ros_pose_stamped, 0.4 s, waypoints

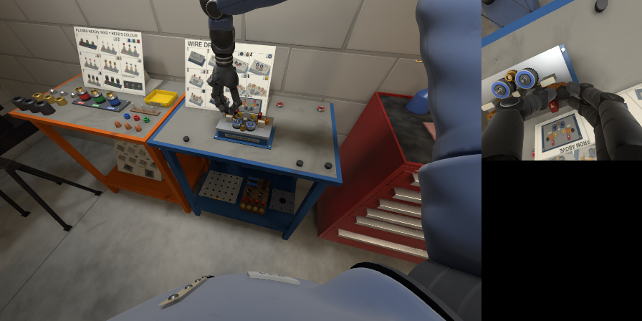R 771 1 105, 0 0 -100, 72 70 0, 18, tips 0 -21 175, 15 17 176, -15 21 178. Base. Camera 134 -9 535, 63 -4 -77, -7 -100 0
pose: {position: {x: 0.7714, y: 0.0015, z: 0.1052}, orientation: {x: -0.388, y: -0.922, z: 0.000, w: 0.000}}
gripper: {position: 0.0179}
thumb: {thumb_x: 0.0000, thumb_y: -0.0213, thumb_z: 0.1753}
index: {index_x: 0.0152, index_y: 0.0171, index_z: 0.1760}
middle: {middle_x: -0.0152, middle_y: 0.0212, middle_z: 0.1781}
base: {forward: 0.0000, left: 0.0000, turn_left: 0.000}

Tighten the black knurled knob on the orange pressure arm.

pose: {position: {x: 0.7724, y: 0.0021, z: 0.1104}, orientation: {x: -0.081, y: -0.997, z: 0.000, w: 0.001}}
gripper: {position: 0.0155}
thumb: {thumb_x: 0.0000, thumb_y: -0.0206, thumb_z: 0.1750}
index: {index_x: 0.0152, index_y: 0.0126, index_z: 0.1749}
middle: {middle_x: -0.0152, middle_y: 0.0214, middle_z: 0.1781}
base: {forward: 0.0000, left: -0.0001, turn_left: 0.000}
